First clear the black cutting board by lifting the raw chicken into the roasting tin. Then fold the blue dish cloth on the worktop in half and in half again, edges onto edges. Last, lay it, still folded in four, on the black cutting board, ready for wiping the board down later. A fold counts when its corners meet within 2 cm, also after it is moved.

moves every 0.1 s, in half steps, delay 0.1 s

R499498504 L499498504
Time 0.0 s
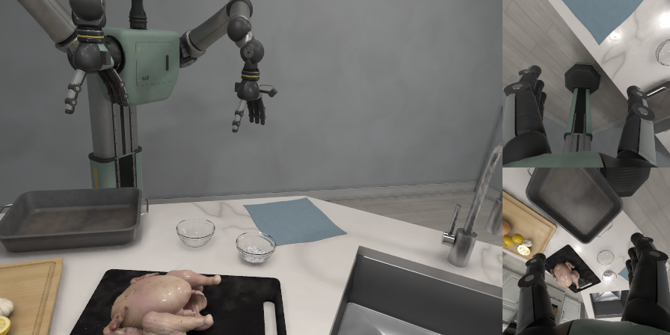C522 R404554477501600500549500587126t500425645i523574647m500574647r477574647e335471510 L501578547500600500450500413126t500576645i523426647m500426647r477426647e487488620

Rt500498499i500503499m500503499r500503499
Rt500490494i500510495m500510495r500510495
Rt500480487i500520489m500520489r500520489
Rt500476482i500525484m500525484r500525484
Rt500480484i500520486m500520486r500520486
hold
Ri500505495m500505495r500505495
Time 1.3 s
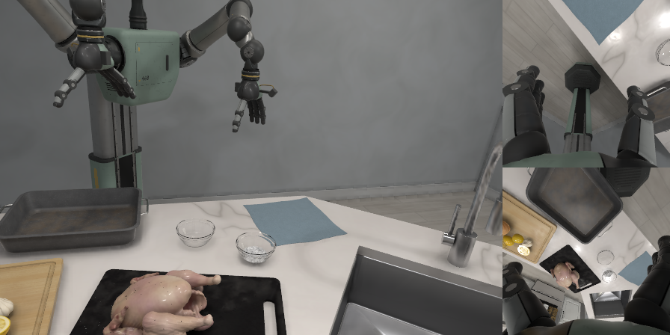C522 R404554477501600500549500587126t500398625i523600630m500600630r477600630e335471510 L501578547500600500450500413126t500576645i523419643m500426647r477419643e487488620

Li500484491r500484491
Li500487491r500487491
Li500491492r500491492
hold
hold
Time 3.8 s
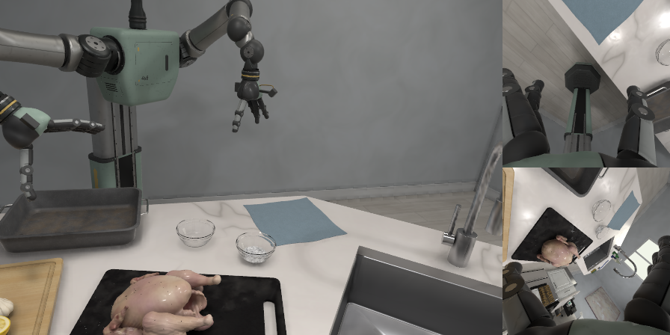C522 R408583432568571519537445575126t500398625i523600630m500600630r477600630e321526486 L501578547500600500450500413126t500576645i523398629m500426647r477398629e487488620

R565566470494492489500e567556460
R568558472491490492500e577546462
R570548475487488493500e578536464
R572538475485486495500e585522470
R572520473480486498500e585506472
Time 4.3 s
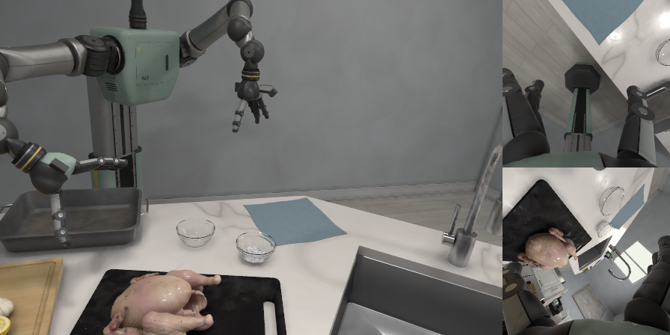C522 R427599423571567521524449583126t500398625i523600630m500600630r477600630e341537477 L501578546500600500450500413126t500576645i523398629m500426647r477398629e487488620

R569506470478486500500e588496478
R557500466477488504500e587488484
R546492460474490507500e582482487
R539482457472492509500e577476492
R529474457472494509500e568472497
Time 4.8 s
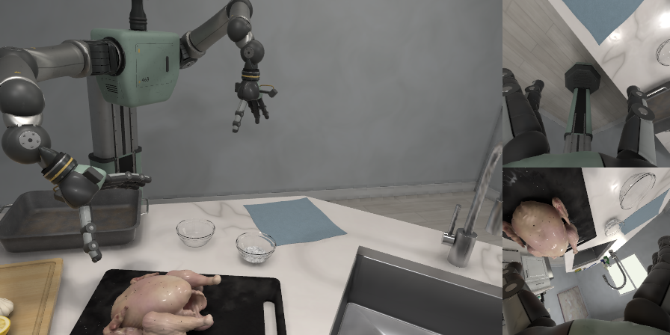C522 R442598411566574513515470594126t500398625i523600630m500600630r477600630e362533473 L501578547500600500450500413126t500576645i523398629m500426647r477398629e487488621

R519470457472494509500
R504472458474496509500
R497470461476498510500
R496470467480498508500
R495470475482498507500
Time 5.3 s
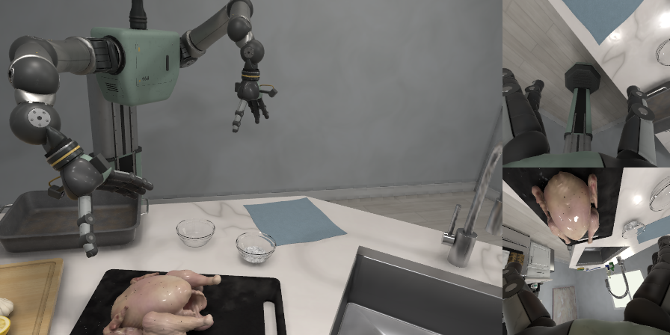C522 R444591399559580498512493599126t500398625i523600630m500600630r477600630e373527473 L501578547500600500450500413126t500576645i523398629m500426647r477398629e487488620

R496474481487500506500
R496480489491500504500
R498488498493500503500
R498494502
hold
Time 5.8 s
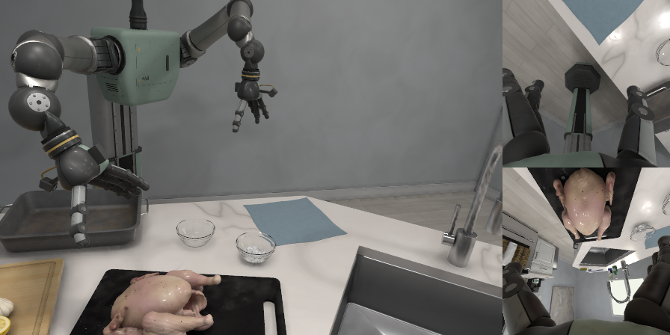C522 R443587395557582492512502599126t500398625i523600630m500600630r477600630e375524473 L501578547500600500450500413126t500576645i523398629m500426647r477398629e487488620

hold
hold
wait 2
R498496510
R498494512
R496494511
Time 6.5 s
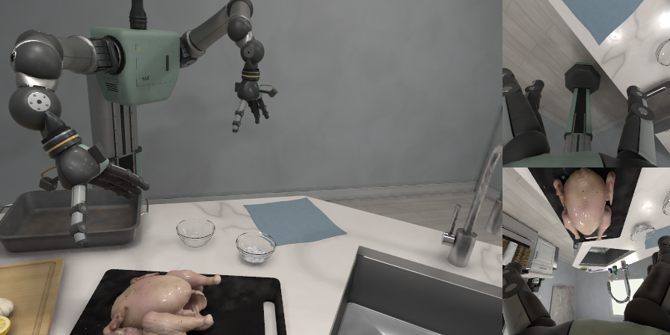C522 R443587395557582492512502599126t500398625i523600630m500600630r477600630e374524473 L501578547500600500450500413126t500576645i523398629m500426647r477398629e487488620

hold
hold
hold
R501500506 L499502504
R499510506e512512500 L499510504e497516493
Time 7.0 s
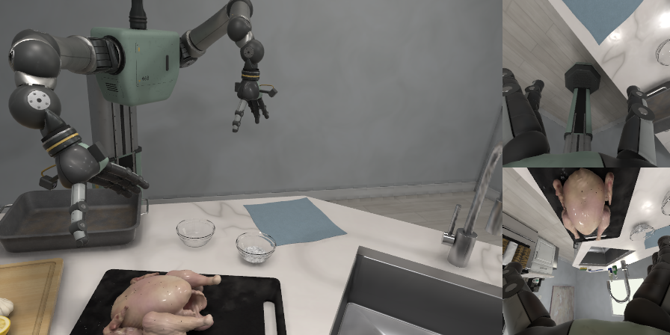C522 R443587395557582492512502599126t500398625i523600630m500600630r477600630e373524473 L501578547500600500450500413126t500576645i523398629m500426647r477398629e487488620

R499524506e510528500 L497526504e497532493
R497538506e510542500 L497540504e497544493
R499550506e510550500 L499550504e500550492
R499550506e510548500 L499550504e502550492
R499540506e510542500 L499542504e500546492
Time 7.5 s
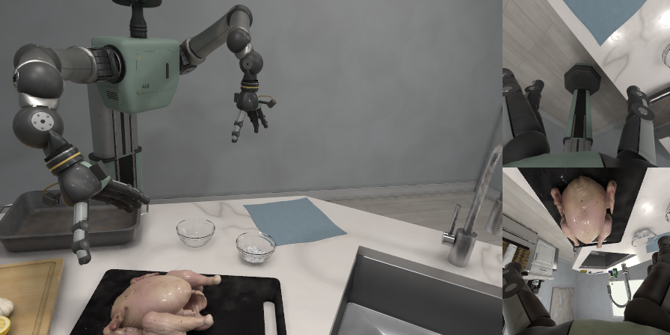C522 R443598395557582492512502599126t500398625i523600630m500600630r477600630e373534473 L501590546500600500450500413126t500576645i523398629m500426647r477398629e487498620

R499536506e510540500 L499538504e497544493
R497534506e512542500 L497536504e497544493
R497532506e514540501 L497534504e497542493
R499522506e516534501 L499524504e493534495
Le493518495
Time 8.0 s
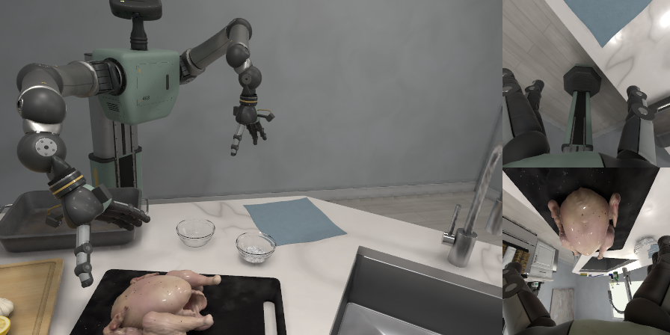C522 R443608395557582492512502599126t500398625i523600630m500600630r477600630e373545473 L501600547500600500450500413126t500576645i523398629m500426647r477398629e487509620

hold
hold
hold
hold
R507516503
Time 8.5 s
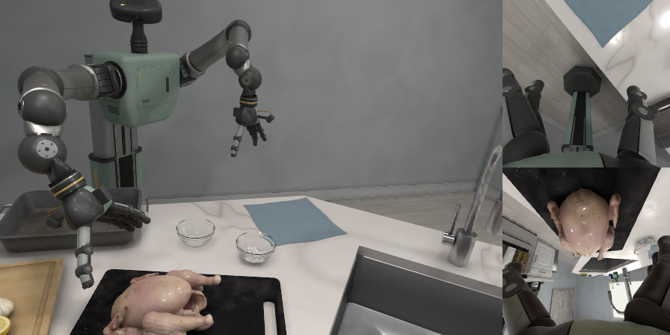C522 R443608396557582492512502599126t500398625i523600630m500600630r477600630e373545473 L501599547500600500450500413126t500576645i523398629m500426647r477398629e487509620

R517534505
R526550505
R530558504
R530556504
R526548503
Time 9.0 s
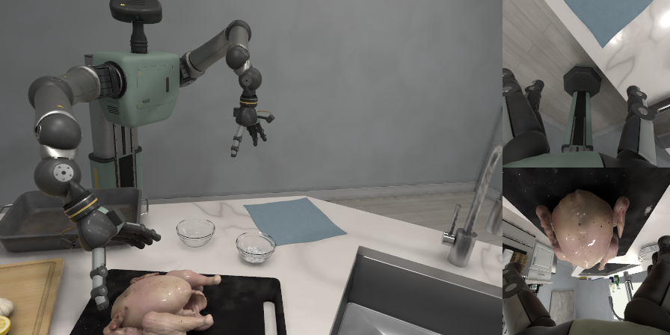C522 R450621395556582492512502599126t500398625i523600630m500600630r477600630e380552473 L501600547500600500450500413126t500576645i523398629m500426647r477398629e487509620

R520542504
R513534505
R511532504
R511532504500502500500
R511532504
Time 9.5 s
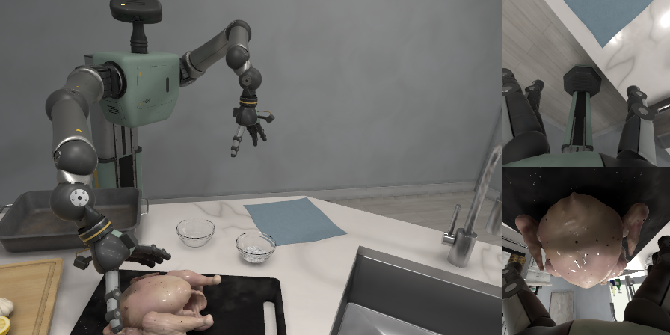C522 R455632395556582492512501599126t500398625i523600630m500600630r477600630e388559475 L501600547500600500450500413126t500576645i523398629m500426647r477398629e487509620

R511526504
R505514505
hold
hold
hold
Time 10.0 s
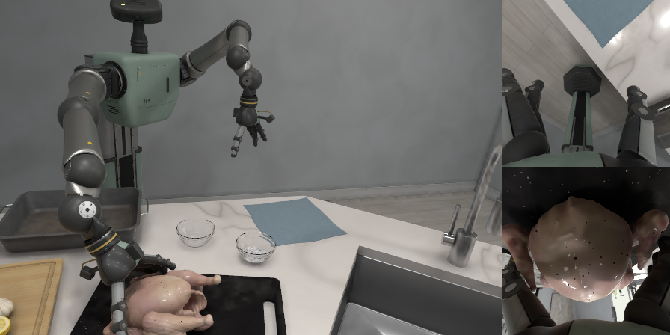C522 R457636394556582492513502599126t500397625i523600630m500600630r477600630e392562476 L501600547500600500450500413126t500576645i523398629m500426647r477398629e487509620

hold
Rt500501501m500501500
Rt500507507i500502499m500494505r500502499
Rt500517514m500483512
Rt500521516m500476515
Rt500523516i500500501m500478513r500500501
hold
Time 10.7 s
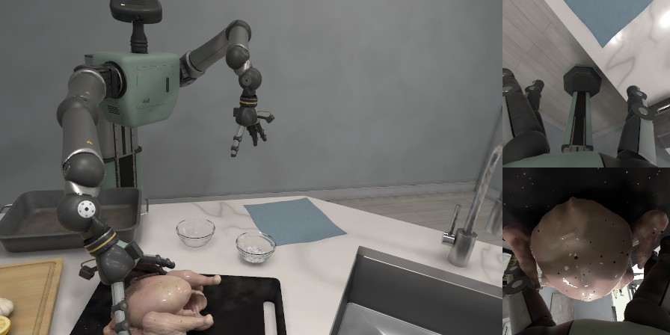C522 R457636394557582491513502599126t500410636i523603629m500586640r477603629e392562476 L500599547500600500450500413126t500576645i523398629m500426647r477398629e487509620

Rt500513508m500488506
Rt500510505m500489505
Rt500509504m500488505 L500500500
Rt500512505m500479508
Rt500523507i500497503m500460509r500497503
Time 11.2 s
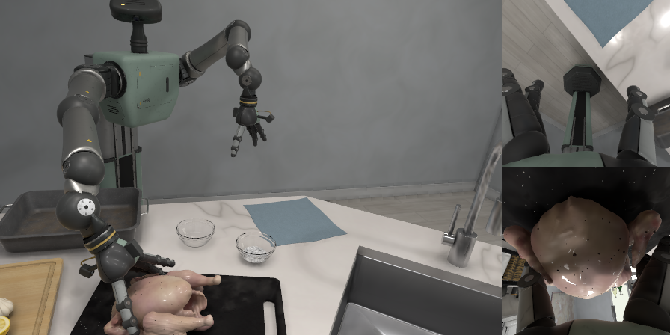C522 R457635394557582492513501599126t500423644i523602629m500579644r477602629e393562476 L501600547500600500450500413126t500576645i523398629m500426647r477398629e487509620

Rt500537508i500494505m500441506r500494505
Rt500539507i500492506m500444503r500492506
Rt500538503i500493505m500455498r500493505
R497512507t500538503i500494505m500457498r500494505
Ri500493504r500493504
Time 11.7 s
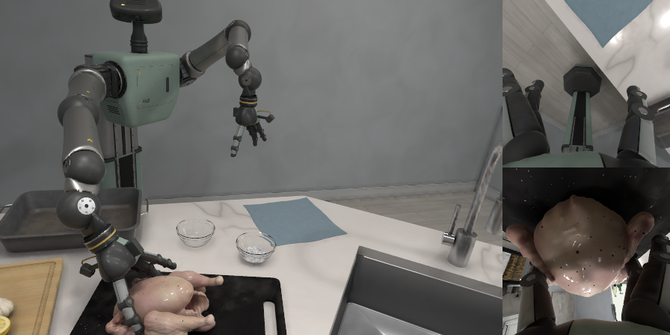C522 R457634394557581491513501599106t500432647i523594636m500556651r477594636e392562476 L501600547500600500450500413126t500576645i523398629m500426647r477398629e487509620

Ri500493504r500493504
R494510509t500534503i500493504m500459498r500493504
Ri500493504r500493504
Rt500532503i500493504r500493504
R494508509i500493504r500493504
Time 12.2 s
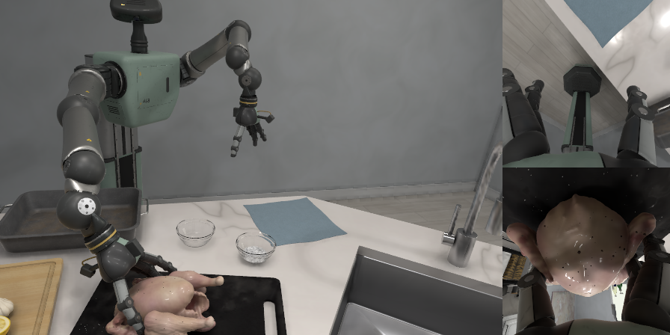C522 R458634394557581491513502599103t500436648i523584642m500556650r477584642e392562476 L500600547500600500450500413126t500576645i523398629m500426647r477398629e487509620

hold
hold
hold
R495506507
hold
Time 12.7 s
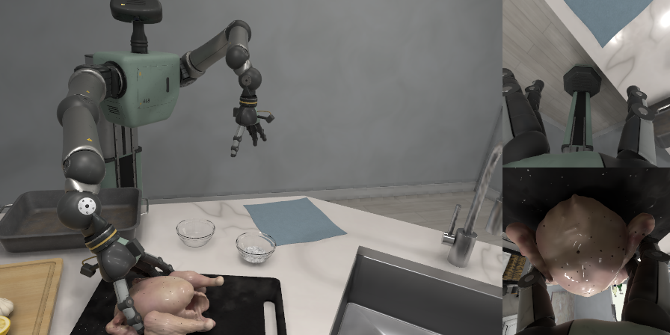C522 R458634394557582491513501599101t500436648i523581644m500554650r477579645e392562476 L500600547500600500450500413126t500576645i523398629m500426647r477398629e487509620

hold
hold
R495504507t500534501i500498501m500459495
hold
hold
Rt500535500
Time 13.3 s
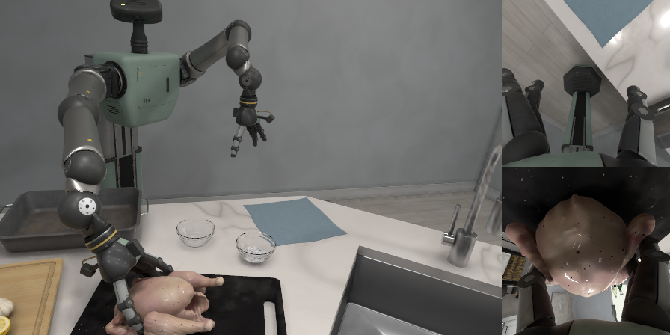C522 R458634394557582491513502599100t500436648i523582644m500554650r477579645e392561476 L501600547500600500450500413126t500576645i523398629m500426647r477398629e487509620

hold
hold
L499498504
R494494509e496494499 L499490504e499494494
R494478509e496478499 L499474504e499480494
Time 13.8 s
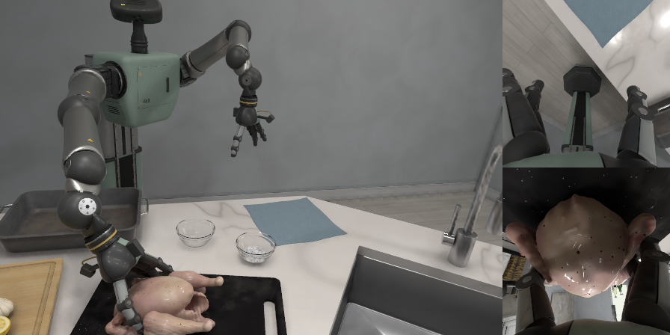C522 R457634394556582492513501599100t500437647i523582644m500554650r477579645e392561476 L501599547500600500450500413126t500576645i523398629m500426647r477398629e487508620

R495460507e504468501 L497462504e499468494
R497444506t500535501e508462502 L497458506e500464492
R496448509t500533501r500499500e508470502 L498466510e500472492
R496456511
L498498508
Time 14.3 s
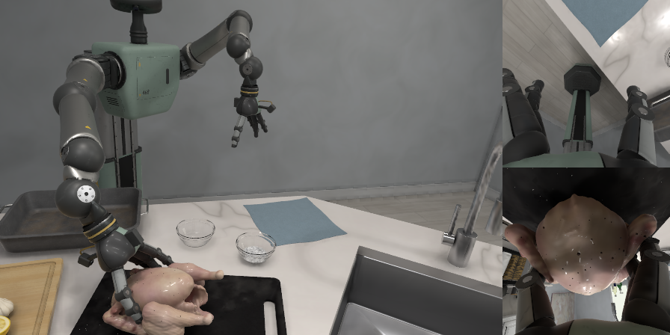C522 R457627394555583492513501599099t500437647i523582643m500554650r477579645e391552476 L501591546500600500450500413126t500576645i523398629m500426647r477398629e487500621

R497482506497500495500
R497488507499500496500
hold
R494484511 L498498510t500498500m500502500
R484472521 L503500517498492500500t500495500m500505500
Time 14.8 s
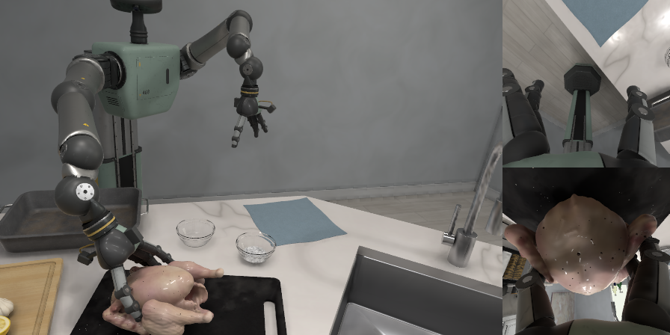C522 R457627394556582492513501599099t500437647i523582643m500554650r477579644e390552475 L501591546500600500450500413126t500575645i523398629m500426647r477398629e487500621

R471458535 L510504522498484500500t500492500m500508500
R458440549499500496500t500532501m500454494r500498501e393484484 L516506532500474500500t500490500m500510500
R448430559e387488493 L519508536500468500500t500490500m500511500e509506498
R440428568499498496500e382484502 L525510539500464500500t500491500m500511500e519520516
R437436575499494496500e388488511 L527512540498462500500t500493500m500511500e524528521
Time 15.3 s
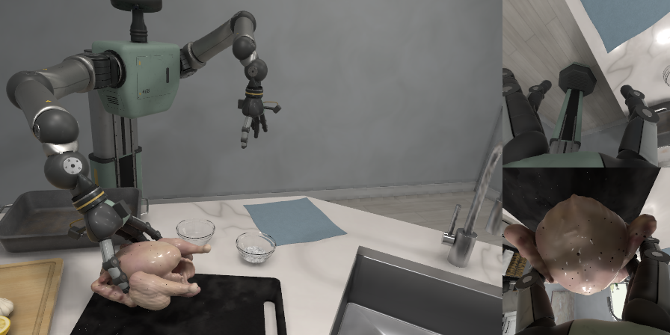C522 R445615406556582491513502599099t500437647i523582644m500554650r477579645e358547473 L506593553500600500473500404104t500562646i523398629m500441647r477398629e492502627

R438448578499492496500e401494520 L527510540500464500500t500494500m500511500
R435458581501490496500e408498523 L527512538500462500500t500494499m500511500e517516516
R430472580501490496500 L526512536500462500500t500493499m500511500e515522517
R428480580501488496500 L523512537500464500500t500492499m500511500
R430482580501486496500 L524506535500464498500t500492500m500512500
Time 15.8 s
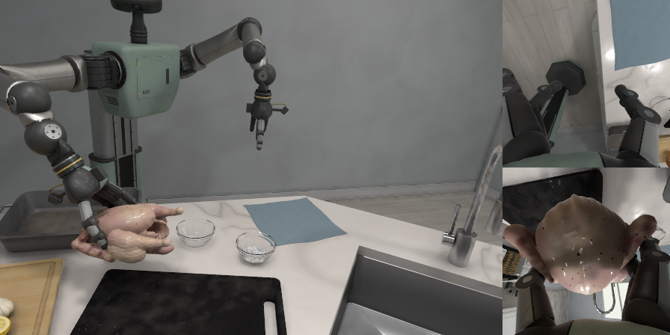C522 R427608426557582495505502600099t500437647i523582644m500554650r477579645e330546481 L514597561499600500508500400079t500553645i523398629m500457647r477398629e498506634

R429486582501486496500 L523510537500462498500t500491500m500512500
R429488582501486496500e428510545 L525510537500462500500t500491500m500512500
R430486580501486496500 L527510538500462500500t500491500m500505500
R430488580501486496500 L526512536500464500500t500491500m500505500
R425490581500488498500 L526512536498464500500t500491500e505508517
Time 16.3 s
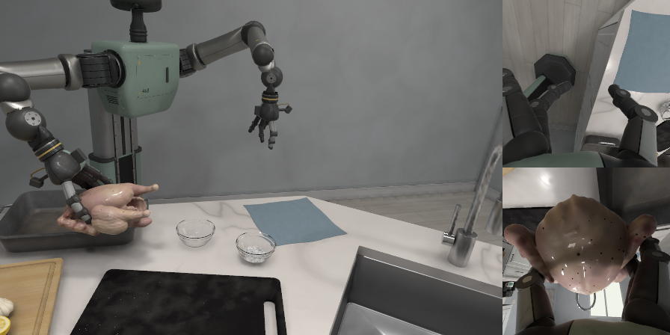C522 R408608447557582502493502600099t500437647i523582644m500554650r477579645e310548494 L521600570499600500542501409056t500542645i523398629m500469647r477398629e502509641

R426488579500488498500 L525510537498462500500t500490500e501500516
R428488580500486498500 L523508537500462498500t500496500
R428488578501486496500 L525508537500462500500t500492499i500501501m500514497r500501501
R428496580501486496500 L527512538500464500500t500499500i500500499m500501500r500500499
R435508571500488498500 L527512538500466500500t500496500
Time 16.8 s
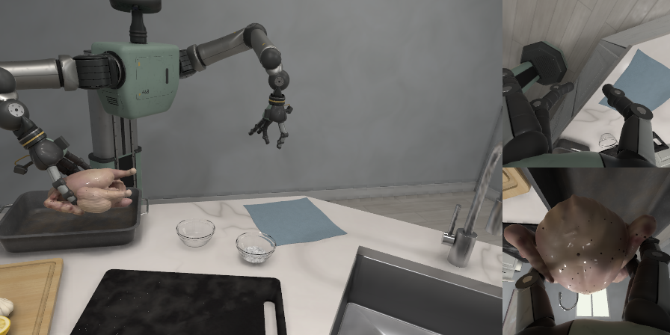C522 R389609468557582509481503598099t500437647i523582644m500554650r477579645e294550514 L529603579500600500572500430037t500533645i523398630m500478646r477398630e504511648

R446526561502490498500 L524510533500468500500t500496500m500494501
R463548542 L519508526500474500500i500496496r500496496
R480564521500498498500e496514511 L513504519500482498500i500496496r500496496e502506498
R491564506e500516498 L506502511t500499500i500496496r500496496
R496552501e503512494 Li500496496r500496496
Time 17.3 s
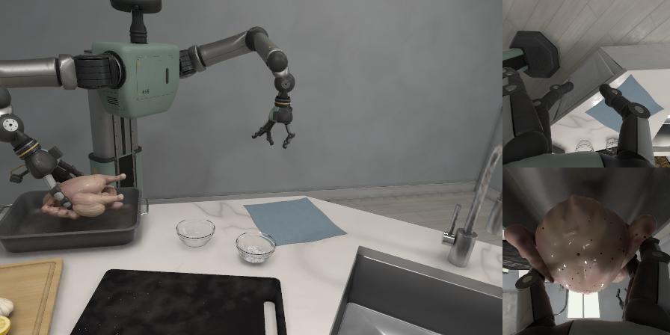C522 R381624477556582512476502597099t500437647i523582644m500554650r477579645e289552522 L533605585500600500585500447040t500530645i523401632m500473647r477401632e506514651

R497536504e504510491 L499498504i500496496r500496496
R497526507 Li500496496r500496496
R497520507
R497518506
R498508502
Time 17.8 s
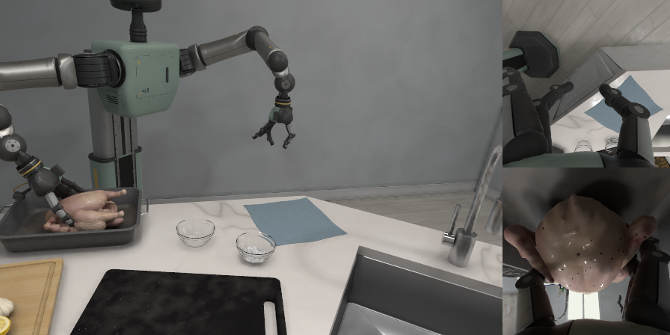C522 R380635477556582512476502597099t500437647i523582644m500554650r477579645e290554521 L533605585500600500584500446040t500530645i523401633m500472647r477401633e506513652

Li500496496r500496496
hold
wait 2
Li500496496r500496496
L499498506
L498496508
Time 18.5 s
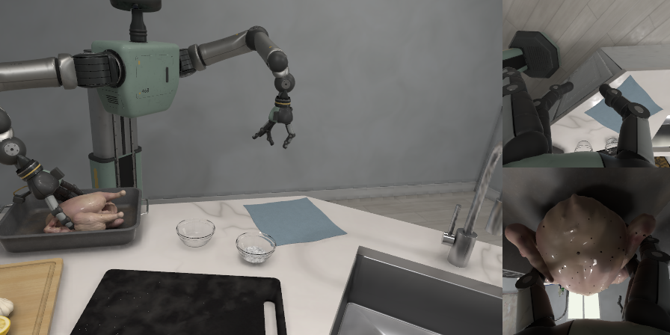C522 R380635477556582512476502597099t500437647i523582644m500554650r477579645e290554521 L533605585500600500584500446040t500530645i523402633m500472647r477402633e506513652

hold
L499498506i500496496r500496496
hold
hold
R499492504 Li500494494r500494494
R499498504
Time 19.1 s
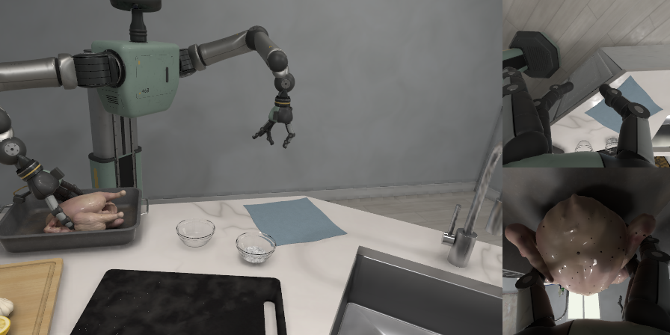C522 R381636477556582512476502597099t500437647i523582644m500554650r477579645e290554521 L533605585500600500584500446040t500530645i523402633m500472647r477402633e506513652

R497502504
R497504504 Li500496496r500496496
R497490504
R497490504500500500500
hold
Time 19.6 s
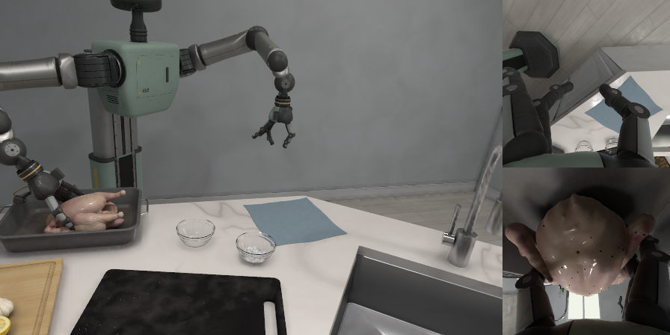C522 R381636477556582512476502597099t500437647i523582644m500554650r477579645e290554521 L533605585500600500584500446040t500530645i523401633m500472647r477401633e506513652

hold
Li500496496r500496496
hold
R501498504500500502500t500518502i500499501m500474500r500499500
R501496504t500502500i500499500m500498500r500499500
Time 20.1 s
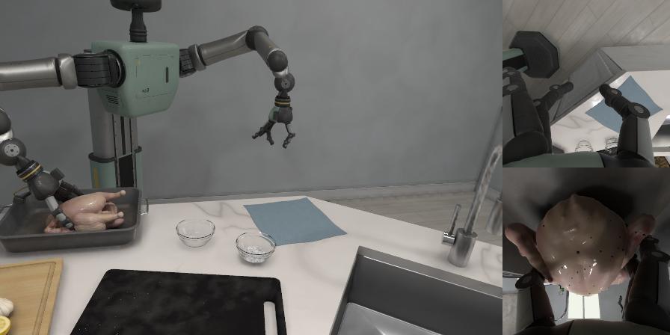C522 R381636477556582512476502597099t500437647i523582644m500554650r477579645e290554520 L533605585500600500584500446040t500530645i523402633m500472647r477402633e506513652

Rt500499500i500499500m500501500r500500501 Li500496496r500496496
Rr500500501
Rt500500501m500500501r500500501
R497496504m500500501r500499500
Rt500498501i500501500m500503501 Li500496496r500496496
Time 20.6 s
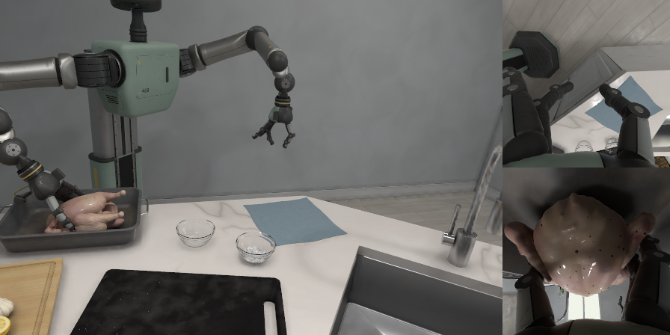C522 R381636477556582512476501597108t500432646i523581644m500558650r477579645e290554520 L533605585500600500584500446040t500530645i523402633m500472647r477402633e506513652

Rt500494500i500510495m500513499r500509495
Rt500492499i500514492m500517497r500515491
Rt500493498i500513491m500517496r500518488
Rt500495498i500510493m500508497r500515489 Li500496496r500496496
Ri500509493m500501499r500510492
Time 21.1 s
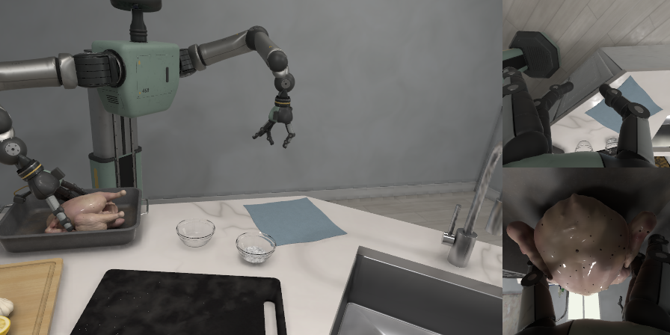C522 R381636477556582512476502597126t500423645i523595635m500576646r477596635e290554520 L533605585500600500584500446040t500530645i523402634m500472647r477402634e506513652

R499498504i500507494r500506495
R499496504m500498500r500503497
Rt500501500i500502498
Rt500502500r500501499 Li500496496r500496496
Rt500502500i500503498
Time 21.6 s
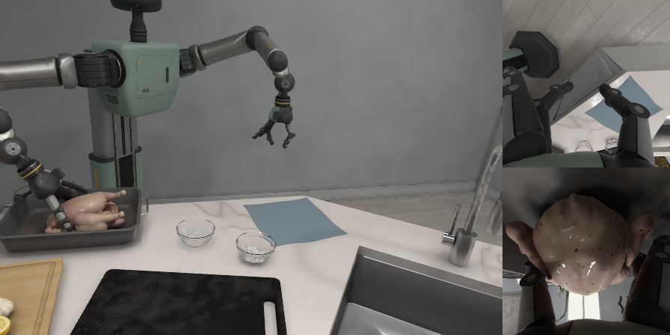C522 R381635477556582512476502597126t500422644i523599632m500574646r477602629e290553520 L533605585500600500584500446040t500530645i523403634m500472647r477403634e506513652

Rt500502500i500504496
Ri500503497
Rt500501501 Li500496497r500496497
hold
R500498498
